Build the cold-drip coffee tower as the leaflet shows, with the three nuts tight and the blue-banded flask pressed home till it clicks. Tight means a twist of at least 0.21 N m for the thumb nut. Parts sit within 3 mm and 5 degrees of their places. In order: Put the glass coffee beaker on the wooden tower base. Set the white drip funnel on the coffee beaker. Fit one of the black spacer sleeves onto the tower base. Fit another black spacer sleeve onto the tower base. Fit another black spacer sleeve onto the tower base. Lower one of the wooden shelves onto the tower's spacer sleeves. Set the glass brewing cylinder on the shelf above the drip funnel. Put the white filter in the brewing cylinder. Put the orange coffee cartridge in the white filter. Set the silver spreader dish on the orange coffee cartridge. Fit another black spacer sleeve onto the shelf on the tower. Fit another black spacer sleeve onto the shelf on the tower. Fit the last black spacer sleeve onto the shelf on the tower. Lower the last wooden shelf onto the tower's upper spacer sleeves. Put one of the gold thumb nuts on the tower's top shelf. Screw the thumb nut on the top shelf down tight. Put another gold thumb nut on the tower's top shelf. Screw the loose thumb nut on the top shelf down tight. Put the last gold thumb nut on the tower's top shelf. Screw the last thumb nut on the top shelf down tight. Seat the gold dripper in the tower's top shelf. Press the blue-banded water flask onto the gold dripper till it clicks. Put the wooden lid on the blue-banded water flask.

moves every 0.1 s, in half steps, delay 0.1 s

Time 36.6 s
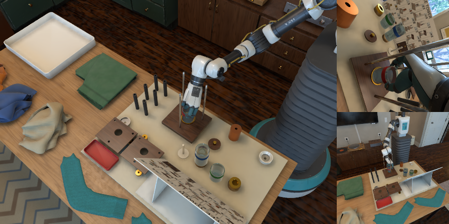C556 R514774437468595502493500400050t515512625i524577626m506577626r490543556l478542551e596734503

hold
R502498501t501513498i500494499m500493498
Rt500502500i500499500m500499500
Rt500498500i500502500m500502500
Rt500497500i500504500m500504500
Rt500493500i500509500m500510500r500499501l500499501
Rt500493500i500509500m500510500r500499502
Rt500497500i500506500m500506500r500498506l501498505
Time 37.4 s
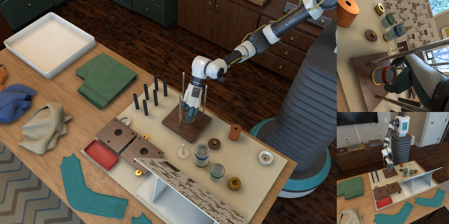C556 R514775437468595502493500400063t515506624i524584626m506584626r490543556l478541551e596734503

Rt500501500r500499504l501499504
R504484500r501497505l501499506
R502456501r500499505
R501432503l500499504
R502422501r500501503l500500502
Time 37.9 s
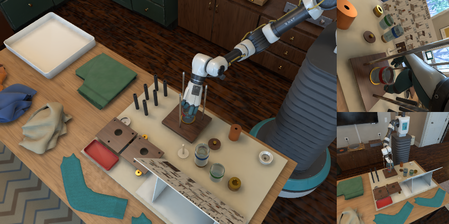C556 R514769438468595502493500400067t515506624i524588626m506588626r490540564l479539558e596733504

R502420501
R502418501
R502416501
R504418500
R504418500
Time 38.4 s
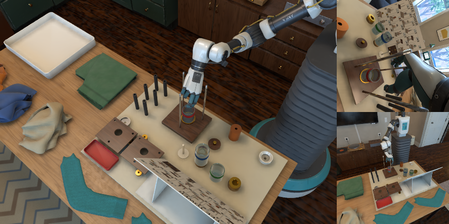C556 R514749438468595502493499400067t515506624i524588626m506588626r490540566l478539560e590727506

R504416501
R504414501
R504416500
R503426497
R504446491500496500500
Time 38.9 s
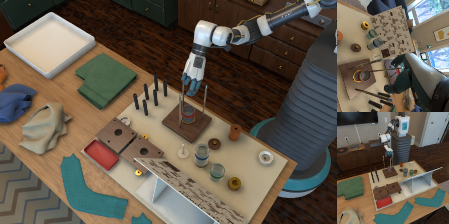C556 R514728438468595502493499400067t515506624i524588626m506588626r490540566l478539560e584720505

R508474479503490499500
R515510461503482497500
R526536442505474498500t500499500i500501500m500501500
R537546431505468498500
R547546426504462500500t500498500i500502500
